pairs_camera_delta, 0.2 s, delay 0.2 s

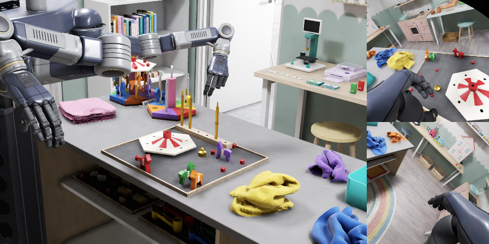R -305 25 1140, -1 94 35, 79 22 -57, 96, tips 15 -12 123, 21 106 124, 4 106 125, -13 107 122, -28 104 102. L 91 -119 2023, -28 90 34, -2 -36 93, 27, tips 15 -26 124, 24 -68 125, 6 -68 125, -10 -40 66, -22 -39 59. Base. Camera 816, 2 -94 -35

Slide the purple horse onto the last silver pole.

R: position x=+1 y=+7 z=-8 rotation rx=+0.5 ry=+0.0 rz=+0.2 | L: position x=+1 y=+1 z=-8 rotation rx=+0.2 ry=-0.2 rz=+0.2 grip=-1 thumb thumb_x=+0 thumb_y=+0 thumb_z=+0 index index_x=+0 index_y=+1 index_z=+0 ring ring_x=+0 ring_y=+0 ring_z=-1 little little_x=+0 little_y=+0 little_z=-1 | base forward=+86 left=-46 turn_left=+0.0
